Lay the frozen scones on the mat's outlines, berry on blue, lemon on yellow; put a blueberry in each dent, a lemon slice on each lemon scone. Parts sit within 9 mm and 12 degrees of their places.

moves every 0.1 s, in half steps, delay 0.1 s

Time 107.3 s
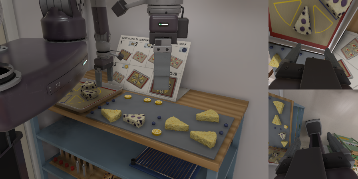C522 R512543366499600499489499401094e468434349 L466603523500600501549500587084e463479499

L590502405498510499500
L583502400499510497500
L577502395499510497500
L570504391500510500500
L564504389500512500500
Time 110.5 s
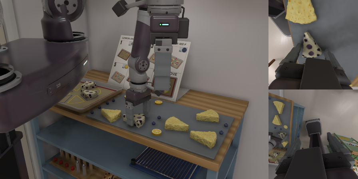C522 R512543366499600500489500401094e468434349 L502616457500600500569500572084e505489459

hold
L498498499
hold
L498496499
L498482499
L498466499
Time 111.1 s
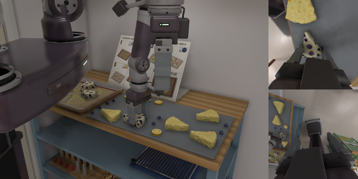C522 R512543366499600500489499401094e468434349 L502615457500600500569500572066e505488459

L496454498
L497452496
L499470497
L498490499
hold
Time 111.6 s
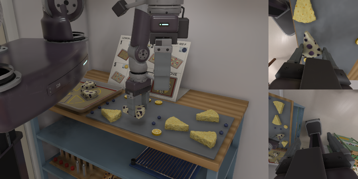C522 R512543366499600500489500401094e468434349 L502606457500600500569500572066e503479458

hold
L495496515500510500500
L489494537500520500500
L478492565500530500500
L465490587500542500500
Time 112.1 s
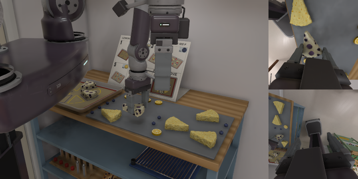C522 R512543366499600500489500401094e468434349 L500605463500600500576500565066e498478465

L447490601501546498500
L433492603503546499500e427496583
Re505498503 L422494598502546501500e425496584
Re502502501 L413492594502546501500e417496576
L403494582502544501500
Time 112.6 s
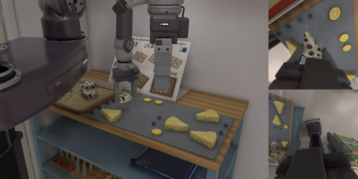C522 R512543366499600500489500401094e468434349 L483604491501600499597499526066e477477489

L397494577502542501500
L392496573501542503500
Re500502500 L386496567501544503500e398504533
Re500504500 L382496557500546500500e394504522
L381498550500550500500e396508508
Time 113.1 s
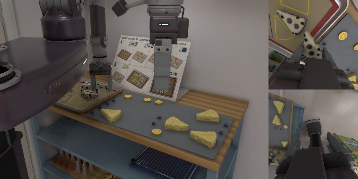C522 R512543366499600500489500401094e468434349 L453604510500600500599500484066e449478501

L381500541503552499500e402510497
L379504522502554501500
L387506508502556501500
L401508499502554501500
L419508493501548503500
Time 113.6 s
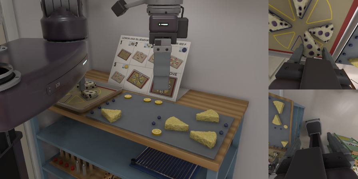C522 R512543366499600500489500401094e468435349 L421605517501600500578499438066e424481499

L439506489501542503500
L461504488499530502500
L477502491499520502500
L489500495502510501500
hold
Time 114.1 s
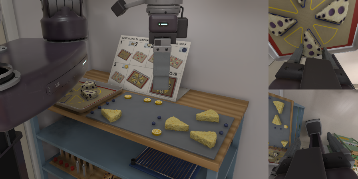C522 R512543366499600500489500401094e468435349 L409607515500600500556500417066e416483497

L501496498500500500500
hold
L501498498
hold
hold
hold
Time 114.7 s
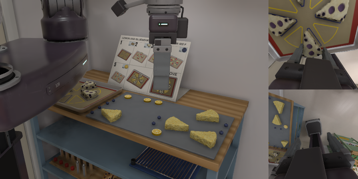C522 R512543366499600500489499401094e468435349 L408607515500600500556500417066e416483497

L504498497
hold
hold
hold
L502518496
L500538496
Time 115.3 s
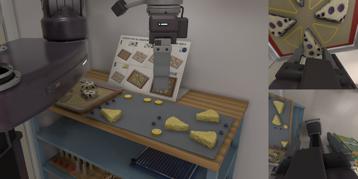C522 R512543366499600500489500401094e468435349 L409609515500600500556500417066e416485498

L499538497
L501528498
L502516496
L501508498502500501514
L501502498500500500511
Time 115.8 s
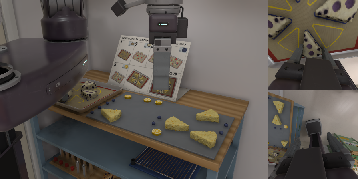C522 R512543366499600500489500401094e468435349 L409617515500600500556500417077e416492499

hold
hold
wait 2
L501476498
L504456502
L525448517
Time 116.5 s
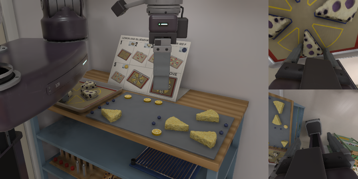C522 R512543366499600500489499401094e468435349 L409613515500600500556500417077e416488498

L551452533
L581466548
L607484555
L623492548500502500500
L627492536500502500507
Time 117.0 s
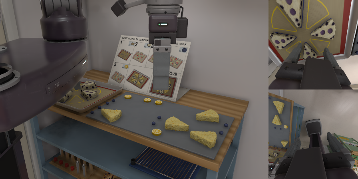C522 R512543366499600500489499401094e468435349 L429605526500600500556500417077e436482503

L629492526
L630494516
L632494507
L634496498501502498500
L633496490
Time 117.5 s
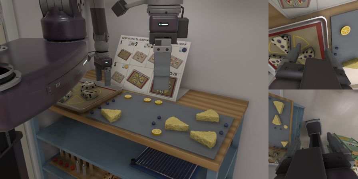C522 R512543366499600500489499401094e468435349 L465603532499600500555501417084e463483502

L630496482
L629498475
L628498468
L627498461
L625498456
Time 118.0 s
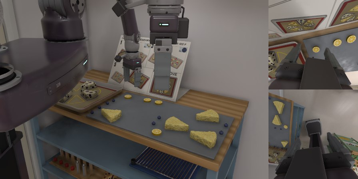C522 R512543366499600500489499401094e468435349 L501603526499600500555501416084e486486494

L620500449
L619500442
L617498436499502497500
L613500430
L609500426
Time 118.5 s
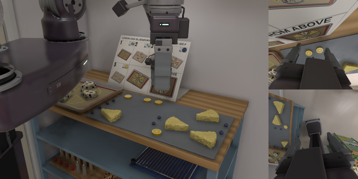C522 R512543366499600500489499401094e468435349 L535603510499600500554501416084e505491480

L605502419
L601502413501502498500
L595504408
L588506400
L579508396
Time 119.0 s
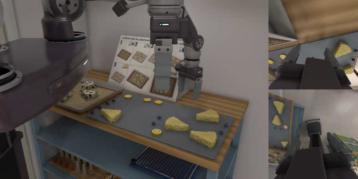C522 R512543366499600500489499401094e467435349 L563604487499600501553501415084e518500463

L563508400
L545508411499502497500
L526506431
L512504452
L502500477
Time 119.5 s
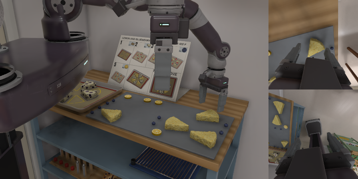C522 R512543366499600500489500401094e467434349 L576606464500600501553501415084e523506450

hold
hold
hold
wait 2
L496496498
L495496497
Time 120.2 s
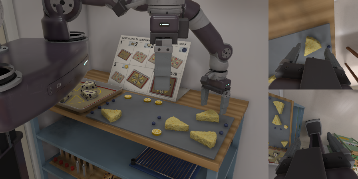C522 R512543366499600500489500401094e467435349 L576606462500600500553500415084e523506449

hold
hold
L498498499
L498502499
L500518496
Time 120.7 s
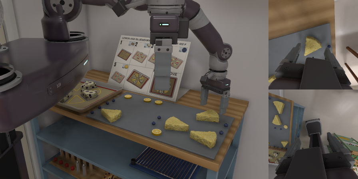C522 R512543366499600500489500401094e467435349 L576607462500600500553500415084e523506449

L499536493500502500500
L498538495
L499528497
L499516497
L498508499
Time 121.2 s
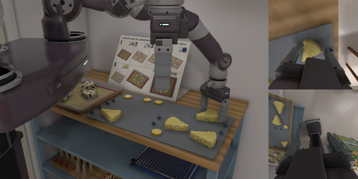C522 R512543366499600500489500401094e467435349 L576615462499600500552500415084e523516449

L498502499
hold
hold
L496498498500500500473
hold
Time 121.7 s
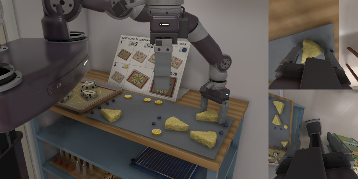C522 R512543366499600500489500401094e467435349 L576616462500600500552500415070e523516449

hold
hold
L498488499
L498472499
L499458497
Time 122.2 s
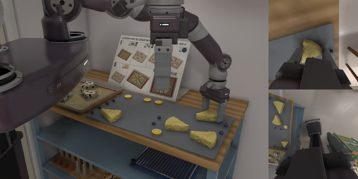C522 R512543366499600500489499401094e467435349 L576614462500600500552500415066e523514449

L497448496
L496456498
L496478498
hold
hold
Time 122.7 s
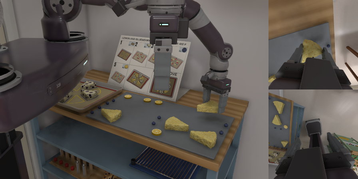C522 R512543366499600500489500401094e467435349 L576606462500600500552500415066e523506449

L498496499
L488494506
L470494517
L445492531
L418490547
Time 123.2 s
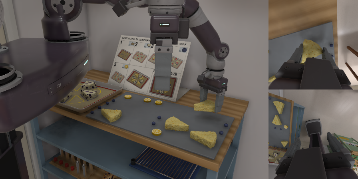C522 R512543366499600500489500401094e467435349 L570606466500600500552500415066e522500452

L399490558500498500500
L391490565
L385488569501498503500
L382490570
Re502502501 L383492568e454468564
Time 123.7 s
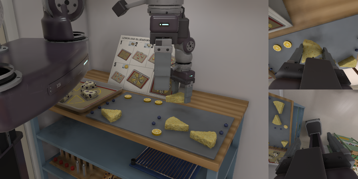C522 R512543366499600500489500401094e467435349 L541604484501600500553499415066e511486467

L383494568
L385494569501498503500
L383496568
L383498568
L381500567502498501500
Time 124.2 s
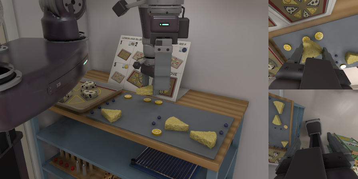C522 R512543366499600500489500401094e467435349 L510603504500600500554500416066e493481485

L383500568
L382502566
L382504566
L382504566499498502500
L382506566
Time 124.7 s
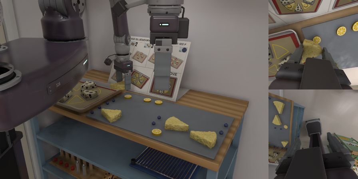C522 R512543366499600500489500401094e468435349 L478604522501600499555499416066e470482499

L380506565502498501500
L387506561
L399506554
L419504543
L446504530
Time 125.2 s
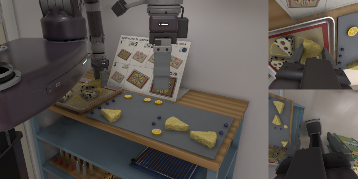C522 R512543366499600500489500401094e468435349 L450606538501600499556499417066e448488505

L469500518
hold
hold
hold
hold
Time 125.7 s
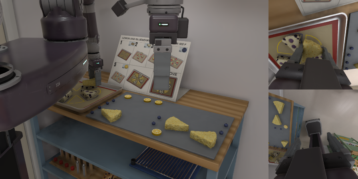C522 R512543366499600500489500401094e468435349 L446607541500600500556500417066e446489506

hold
L501498498
L503498499
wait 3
L499518497500498500500
L499538497
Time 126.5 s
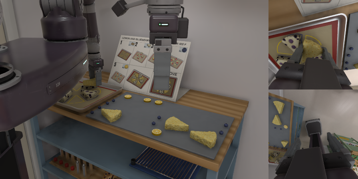C522 R512543366499600500489500401094e468435349 L446607541500600500556500417066e446491506

L499540497
L501530498
L499518497
L499508497502500501514
L499502497500500500507
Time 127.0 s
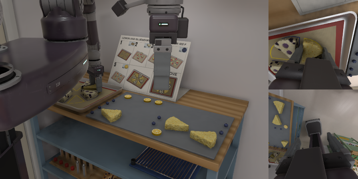C522 R512543366499600500489500401094e468435349 L446616541500600500556500417071e446498507

hold
hold
hold
hold
hold
L501476498
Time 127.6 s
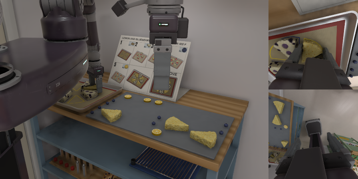C522 R512543366499600500489499401094e468435349 L446617541500600500556500417073e446498507

L505456498
L529448496500508500500
L557450492500516500500
L591462481500520500500
L615480468500524500500
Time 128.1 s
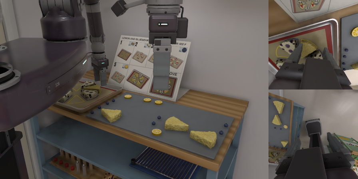C522 R512543366499600500489499401094e468435349 L459605539500600501548500412073e455487505

L621488456500526500500
L619490446500524500511
L614494437498522499500
L609494430498520499500
L603496423499520497500
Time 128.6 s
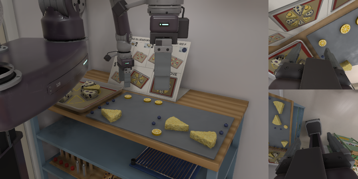C522 R512543366499600500489499401094e468435349 L491603524499600501528501404084e478483496

L600498415499520497500
L594498410499520497500
L588500404498520499500
L581502399498518499500
L573502393499518497500
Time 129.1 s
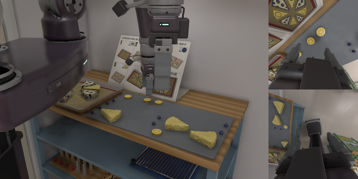C522 R512543366499600500489499401094e468435349 L517603499499600501510501400084e498481480

L567502388499520497500
L560504384498520499500
L549506379498520499500
L540508379498522499500
Re502502501 L529508388498520499500e541502424
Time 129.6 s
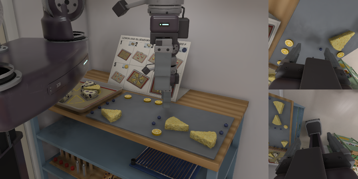C522 R512543366499600500489499401094e467435349 L532605467499600501490501400084e513481458

L516506401498518499500
L507504426498514499500
L501504452498510499500
L500502478
hold
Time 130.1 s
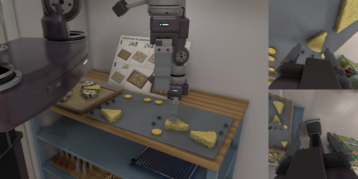C522 R512543366499600500489500401094e467435349 L535606450499600501479500402084e517482446

hold
L498498499
hold
hold
L497498496
